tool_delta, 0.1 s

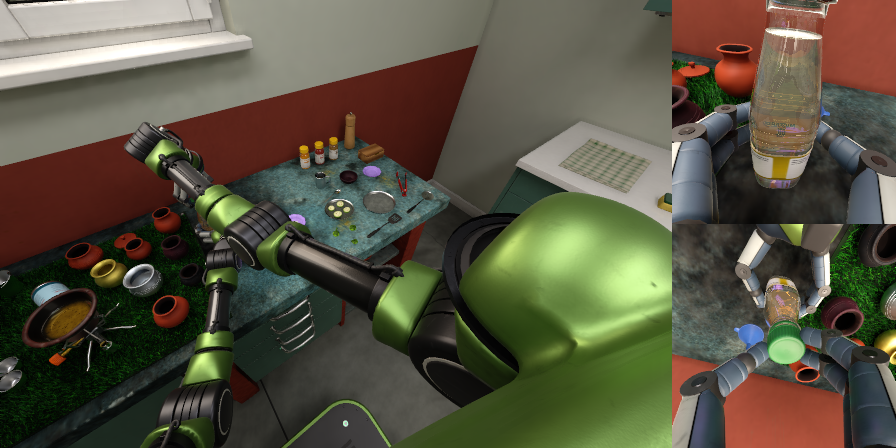R -426 518 584, -20 98 5, -40 -4 -92, 27, tips 0 -21 144, 12 23 146, -12 22 146. L -426 635 584, -75 24 62, 64 0 77, 46, tips 0 30 144, 12 -32 147, -12 -33 146. Camera 702, 0 74 68, 100 0 0

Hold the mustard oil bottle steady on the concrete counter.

R501499503507500532486t500510497i500491497m500491497 L493499502500499500485t500475493i500522495m500522495
